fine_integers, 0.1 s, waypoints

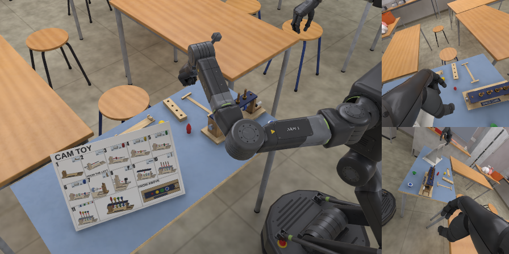R 530 -310 1053, -8 4 -100, 38 93 1, 24, tips 15 27 124, 24 66 126, 6 66 126, -10 40 66, -22 40 60. L 527 349 1087, -14 -34 -93, -97 -13 19, 29, tips 15 -16 125, 15 -77 126, 6 -43 74, -10 -40 66, -21 -39 59. Base. Camera -194 1038 1878, 52 -47 -72, -67 -74 0
53015,-30960,105318,-5866,-29966,-346,2428,1498,2711,12447,2376,6636,12554,605,6642,12563,-980,3976,6633,-2165,3951,6004,52700,34882,108748,21194,-17935,1691,2868,1486,-1645,12462,1460,-7685,12568,641,-4341,7436,-974,-4048,6593,-2148,-3921,5921,0,0,0

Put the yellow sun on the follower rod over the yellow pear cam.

53135,-30530,105318,-5780,-30001,-300,2447,1507,2694,12449,2318,6589,12561,460,6616,12561,-984,3975,6640,-2152,3952,6011,52820,35313,108548,21073,-18008,1751,2791,1493,-1646,12463,1455,-7688,12565,636,-4349,7384,-977,-3978,6526,-2132,-3919,5924,21,210,15
